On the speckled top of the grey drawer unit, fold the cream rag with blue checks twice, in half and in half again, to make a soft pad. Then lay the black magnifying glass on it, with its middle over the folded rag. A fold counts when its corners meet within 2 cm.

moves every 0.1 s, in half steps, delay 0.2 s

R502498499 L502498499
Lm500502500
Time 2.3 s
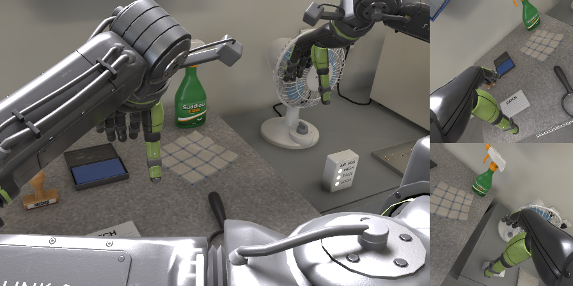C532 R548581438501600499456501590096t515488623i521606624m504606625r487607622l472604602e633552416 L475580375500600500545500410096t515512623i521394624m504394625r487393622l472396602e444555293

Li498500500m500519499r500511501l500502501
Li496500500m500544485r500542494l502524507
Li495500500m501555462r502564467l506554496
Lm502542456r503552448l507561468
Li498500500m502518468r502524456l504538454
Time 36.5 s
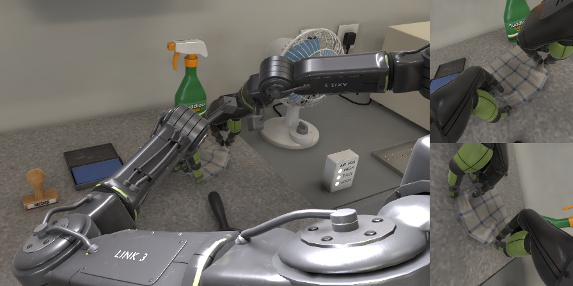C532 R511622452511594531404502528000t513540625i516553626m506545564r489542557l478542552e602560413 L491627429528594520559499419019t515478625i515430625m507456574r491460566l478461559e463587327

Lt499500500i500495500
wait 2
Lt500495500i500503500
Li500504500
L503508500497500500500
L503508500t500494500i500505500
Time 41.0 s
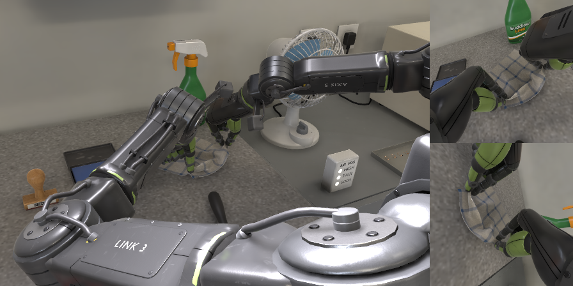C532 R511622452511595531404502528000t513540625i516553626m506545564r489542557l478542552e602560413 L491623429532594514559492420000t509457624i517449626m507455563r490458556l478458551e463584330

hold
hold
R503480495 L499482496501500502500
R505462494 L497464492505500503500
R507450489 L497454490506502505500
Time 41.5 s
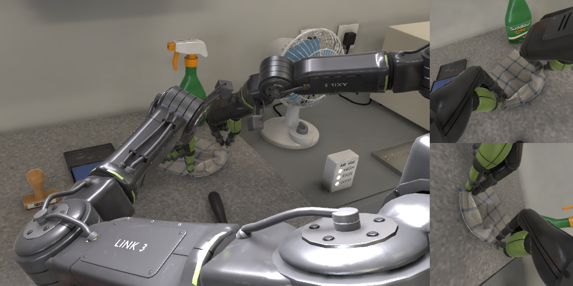C532 R511622452511595531404502528000t513540625i516553626m506545564r489542557l478542552e602560413 L491622429532594514559492420000t509457624i517449626m507455564r490458556l478458551e463583330

R509446483500502500500 L500450487505504503500r500500501
R512442476500508500500 L499444483502508503500
R513438472500512500500 L501442479501512502500
R516440465500512500500i502488496 L505442474500512500500
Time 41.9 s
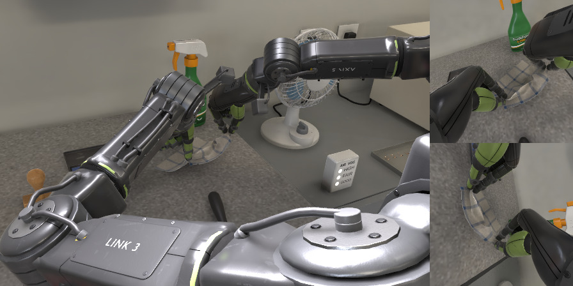C532 R512611449511594531404502529000t513540625i516553626m506545564r489542557l478542552e604555414 L490612427530594517557497418000t509457624i517449626m507455564r490458556l478458551e460581328

R516442462500510500500t502513496i502486495m500500499 L507446469500512500500
R519446462500510500500t503512497i502488496l500500499 L508450468500510500500e483474488
R519450462499510498500t502514496i502486495r500501499 L509452470500508500500
R517460466499508498500t503515495i503484494 L507460474499508498500
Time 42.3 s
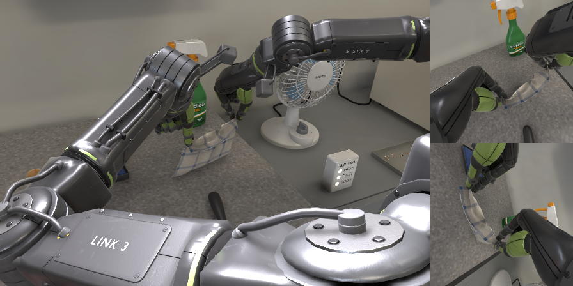C532 R515599442513594530407501537000t513539625i516553626m506545563r489542557l478542552e608547415 L490600421531594515550498413000t509457624i517449626m507455564r490458557l478458551e457576325

R513470475t503517494i503482493 L507468479499506498500
R510484487500502500500t503515495i503484494 L506484488498504501500
Rt502510496i501489496
L503498500
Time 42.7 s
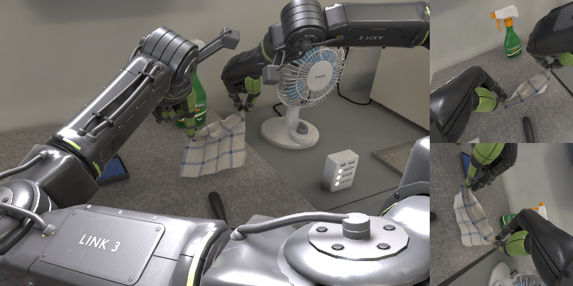C532 R518591436515594529409502542000t514540625i518553626m506545563r490543556l478542551e610542415 L492593416532594514546497411000t509457624i517449626m507455564r490458557l478458551e454572323

R502498499
Rt502511497l500500501
hold
Rm500500501
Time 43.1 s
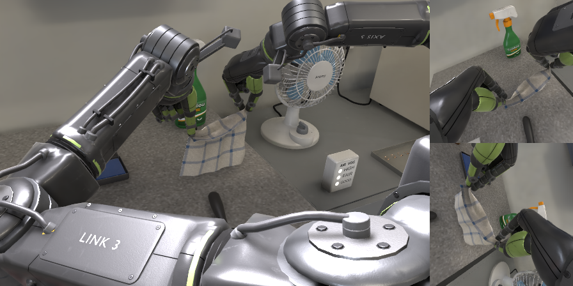C532 R518591436515594529409502542000t514539625i517553626m506545563r490543556l478542551e610542415 L492593416531594513545497411000t509457624i517449626m507455564r490458557l478458551e454571323

hold
R502498499
hold
hold
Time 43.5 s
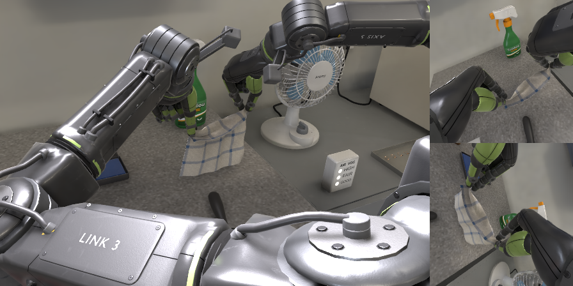C532 R518591436515594529409502542000t514540625i517553626m506545564r490543556l478542551e610542415 L492593416531594513545497411000t509457624i517449626m507455564r490458557l478458551e454571323

hold
hold
R493512511 L495512509
R483526521 L486528521
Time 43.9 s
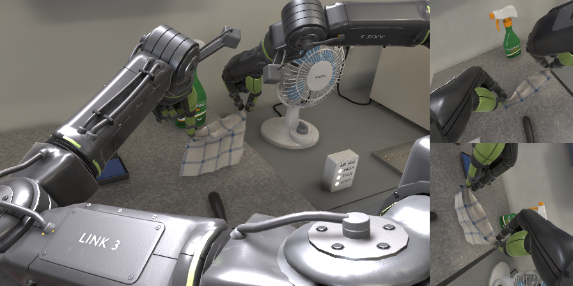C532 R518591436515594529409502542000t514540625i517553626m506545564r490543556l478542551e610542415 L492593416531594513545497411000t509457624i517449626m507455564r490458557l478458551e454571323

R477536528 L479536529
R475538530 L478540530
R478540530t502512496i501488496 L479540529502500499500
R478540530t503513496i502486495m500500499 L479540529
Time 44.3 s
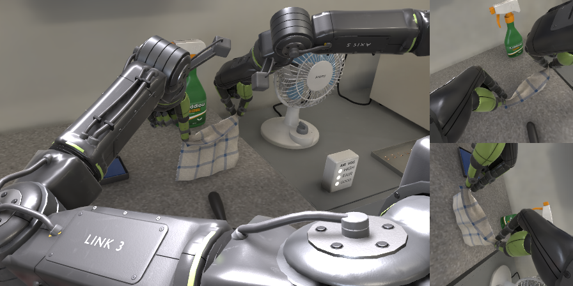C532 R514597441516594529409502542000t514540625i517553626m506545564r490543556l478542551e606545415 L488599421531594513545497411000t509457624i517449626m507455564r490458557l478458551e455574324

R479540529t503512497i502487496l501500500 L479540529
R479540529t503514495i502486495 L479538532
R478542530t503516494i502484494 L479538532t507489497i501511496
R478540530t503517494i503483494 L479536529r500499499
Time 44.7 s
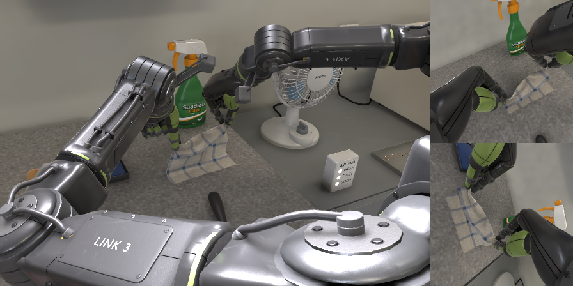C532 R509606447516594529409502542000t514539625i517553626m506545563r490543556l478542551e600550413 L484608427532594513545497411000t509457624i517449626m507455564r490458557l478458551e458577326

R483534526t503520493i503482493 L481532525t507487496i502513495m500500499
R486526521t503522492i503481492 L486524521t508488497i502511496
R493512511t502519493i499484493l500500499 L493512511t507489497i501509496
R501502502t503513496i500489496 Lt507489497
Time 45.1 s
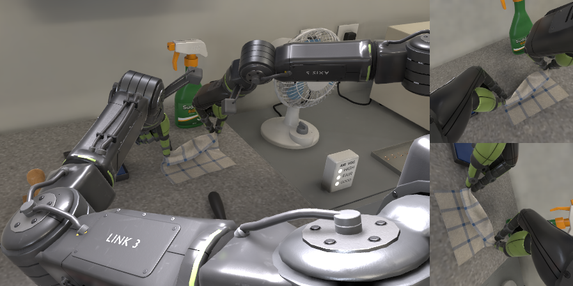C532 R504615453516594529409502542000t514539625i520551626m506545563r490543556l478542551e592556411 L479616434532594513545497411000t508457624i517450625m507455564r490457556l478458551e461580330

Rt504511497i501490497 L503496498501498502500
Rl501500500
Li502510497
R502498499t504512496i501490496
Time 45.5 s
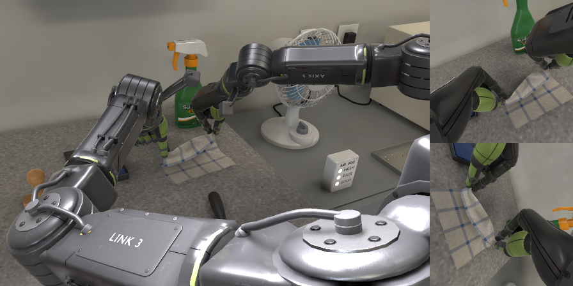C532 R503617455515594529409502542000t513539625i518551626m506545563r490543556l478542551e591557410 L477618435532594513546497411000t508456624i517449625m507455563r490457556l478458551e462580331

Rl500499501 Lm500500501
R503498498498500501500t504513496m500500501r500500501
Rt504514497
hold
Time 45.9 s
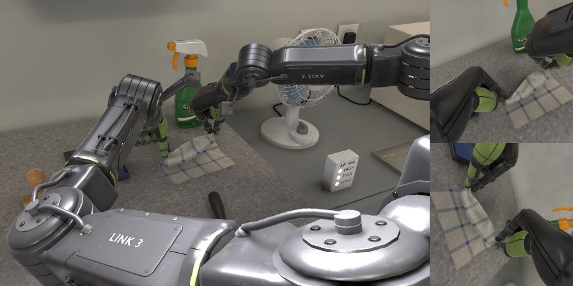C532 R503617455515594529409502542000t512538625i518550625m506545563r490543556l478542551e590557410 L477618435531594513546497411000t508457625i518450625m507455563r490457556l478458551e462580331

Ri501490496
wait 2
Rt504515496
R503496495500502500500 L503496498500502500500
R511494481500506500500 L506494485500506500500e492494493
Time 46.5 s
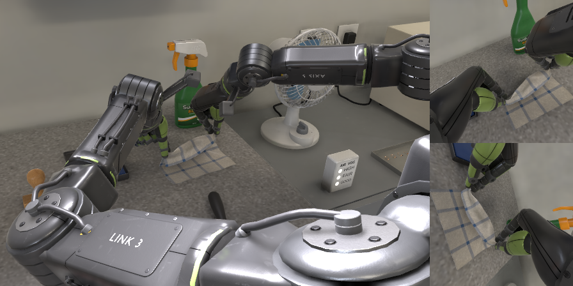C532 R503617455515595529409502542000t511538626i518549625m506545564r490543557l478541552e591558410 L477618435531594513546497411000t508457625i518450625m507455564r490457556l478458551e462580331

R519492465500512500500 L511492471500512500500e485494481
R524492456500514500500 L514492463500514500500
R526498455500512500500t505517495i502489496m500500499r500500499 L516496462500512500500
R526508459t505519494i502487495 L517502466
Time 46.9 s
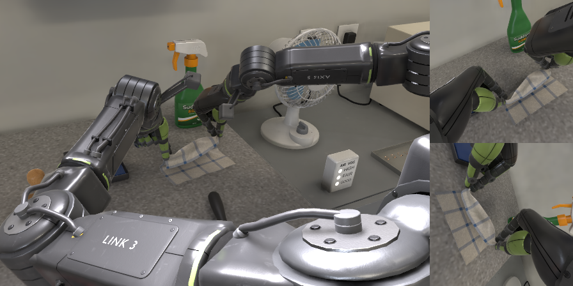C532 R505616450517595528412502547000t511538626i518549625m506545564r490543557l478541552e593556411 L479617431532594512540497408000t508457625i518450625m507455564r490457556l478458551e460579328

R524516463t505520494i502485494 L518510471
R521522468t504518495i500488495l501501499 L517514476
R516524475t504514496i499491497 L514516482
R510522487 L505518496
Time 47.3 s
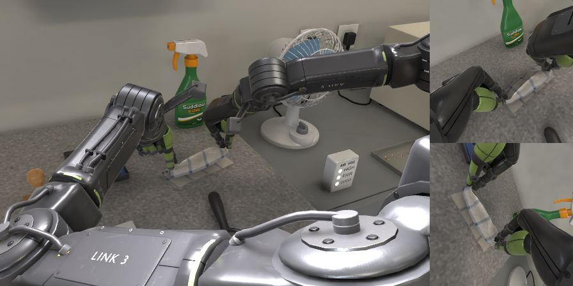C532 R510618441517595527414501551000t511539626i518549625m506545563r490543556l478541551e598556413 L482619425532594510537498407000t508457625i518450625m507455564r490457556l478458551e457581323

R504520499t504514496l500500501 L496520508
R499520506 L493520513
R498518507m500500501 L494518515
R498516507 L494516515
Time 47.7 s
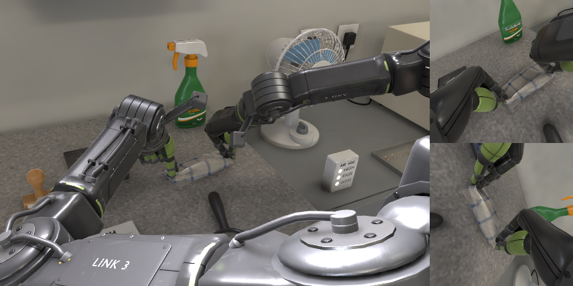C532 R512624439518595527414502551000t509539626i517548625m506545563r490543556l478542551e599558413 L482623424533594510537497407000t508457625i518450625m507455564r490457556l478458551e457583322

R497514505 L494512512
R500508503 L496506508
hold
L502498499
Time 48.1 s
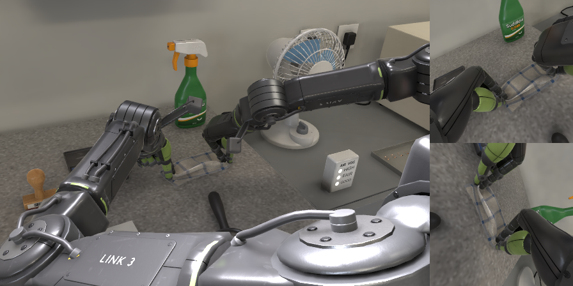C532 R511627441518595527414502551000t509539626i517548625m506545564r490543556l478542552e598561412 L480627427533594510536497407000t508457625i518450625m507455564r490457556l478458551e459584324

hold
R502496499
R500490500
R498482501
R498476501
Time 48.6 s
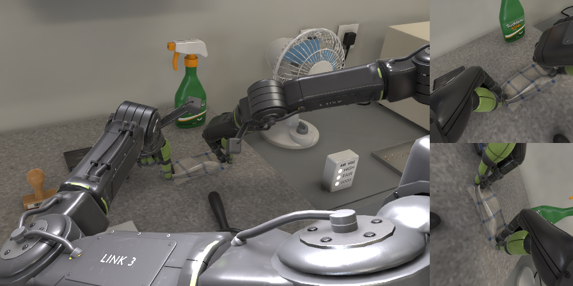C532 R510627441518595527414502551000t509539626i517548625m506545564r490543556l478542552e598561412 L480627428533594510537497407000t508457625i518450625m507455564r490457556l478458551e459584324

R498472501
R500476500
R500482500
R501488502
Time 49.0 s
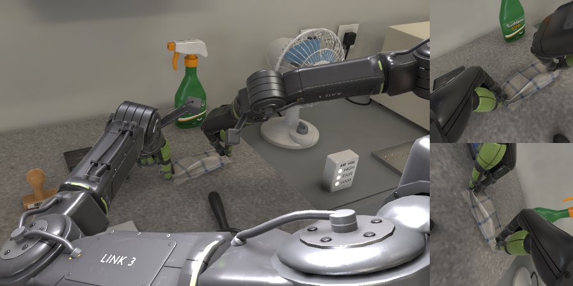C532 R509623442518595527414502551000t509539626i517548625m506545564r490543556l478542552e597558412 L480627428533594510537497407000t508457625i518450625m507455564r490457556l478458551e459584324

hold
hold
hold
R501502502500496500500
R498508504500492500500
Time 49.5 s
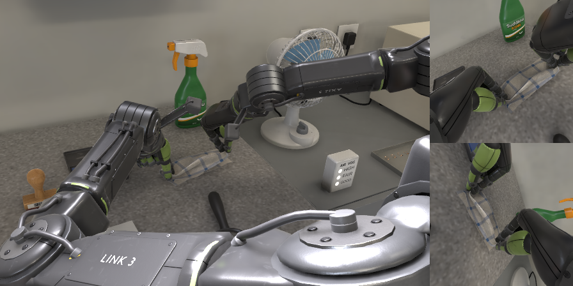C532 R509621442518595527414502551000t509539626i517548625m506545564r490543556l478542552e597557412 L480627428533594510537497407000t508457625i518450625m507455564r490457556l478458551e459584324

R499514506500492500500
R500516503500494500500
R501518502500496500500
R502518499
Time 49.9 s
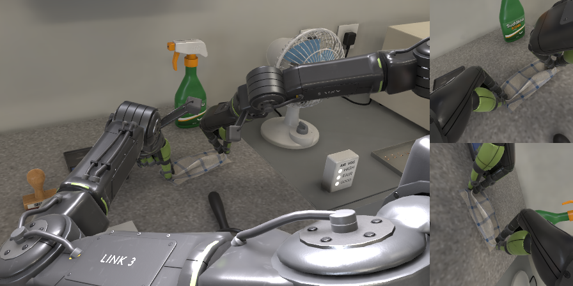C532 R509623443517595528412502547000t509539626i517548625m506545564r490543556l478542552e597558412 L480627428533594510537497407000t508457625i518450625m507455564r490457556l478458551e459584324

R502514499
R502510499r500500501 L503500498
R505504496t506508498i500498499m500499502r500499502l501499501 Lt507496499i499502499m500501502r500501502l500501501
R508498497t506495499i499511501m500499507r500498505l501498505 L503500495t507508501i498490501m500501507r500502506l501502505
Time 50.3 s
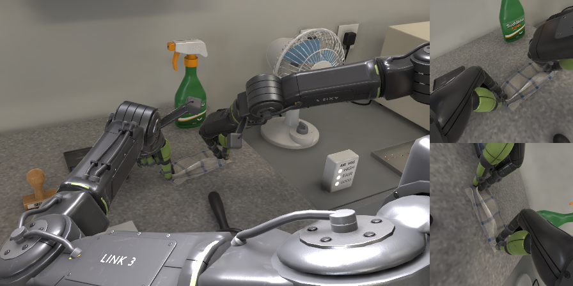C532 R508627443516595528411502545000t509539626i517548625m506545564r490543556l478542552e597561412 L480627428533594510537497407000t508457625i518450625m507455564r490457556l478458551e459584324

R509498498t506487499i498522502m500499508r500498508l501498507 L505500491t507517500i497481501m500501509r500501506l500501505
R508498497t506486499i498523501m500499507 L505500491t508518500i497476501r500501504l500501504
R509498495i498517498m500500504r500499505l500499504 L505498494t504516498i498480497m500500504r500500502
R509498495t500496500i499510498r500500502 L503498495t501506499i499487496r500500502l500500502
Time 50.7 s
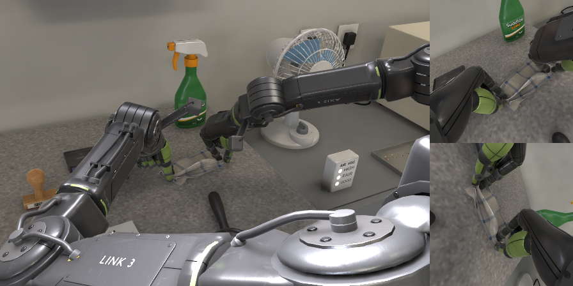C532 R509628443516595528411502545000t514535625i516556626m506543570r490541561l479540556e597561412 L480627427533594510537497407000t512464625i516444627m507456570r490459561l478460555e459584323

R508498497r500500501 L505498494t500501500i500493497r500500502
R508498497i500498501m500500501 L505496494t499498501i500502501r500500502l501500502
R509498495i500495501 L505496494i500506502
R509496495 L505496494r500501501
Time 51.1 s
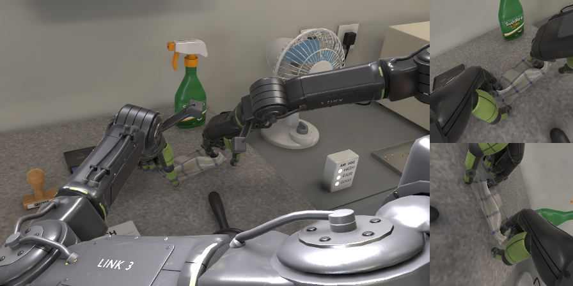C532 R510628442516595528411502545019t515524625i515574624m506543574r490540566l478539560e599561413 L481627426533594510537497407021t516477624i515426623m507456574r490459563l478460557e459585322

Ri500496500 L505498494r500501501l500501501
Li500502501
R503494498 L503492498
R503486498 L502486499
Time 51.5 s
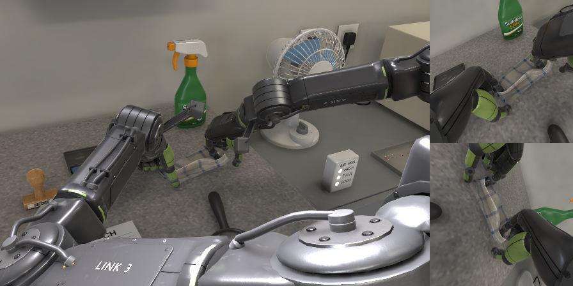C532 R512628442516595528411502545017t515525625i515570625m506543574r490541566l478539560e600561413 L481627424533594510537497407017t515475625i515430625m507456574r490460565l479461559e458585321

R503474498 L503474498
R506464495 L505464494
R511458494 L505458491
R512458493 L506458488
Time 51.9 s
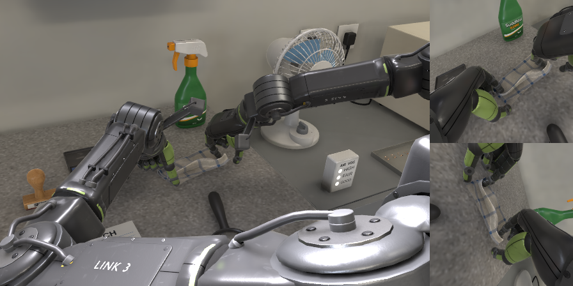C532 R512625442516595528411502545016t515525625i515569625m506543574r490541566l478539560e600559413 L482625424533594510537497407017t515475625i515431626m507456574r490460566l478461560e458584321

R513466495 L506466488e490482497
R511476494 L507476489
R506488495 L505486494
hold
